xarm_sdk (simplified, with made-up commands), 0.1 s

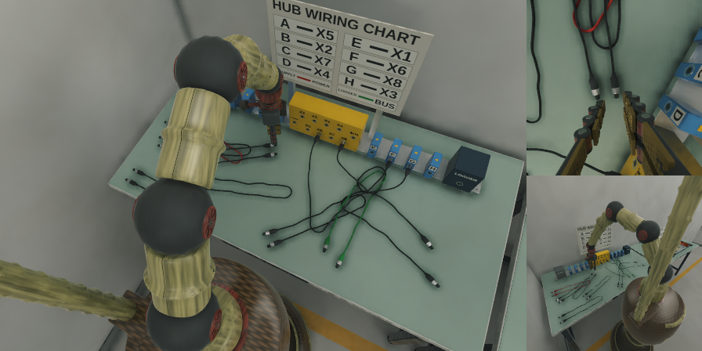R 639 139 926, 0 0 -100, 90 43 0, 28. Base. Camera 76 -202 1923, 37 27 -89, 44 -89 -9
arm.set_servo_cartesian([639.1, 138.7, 925.6, -180.0, 0.0, 115.4])
arm.set_gripper_position(180)
base.move(0.0, 0.0, 0.0)

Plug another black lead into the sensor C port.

arm.set_servo_cartesian([633.1, 153.1, 909.2, -180.0, -0.3, 117.5])
base.move(0.2, -0.1, 0.0)
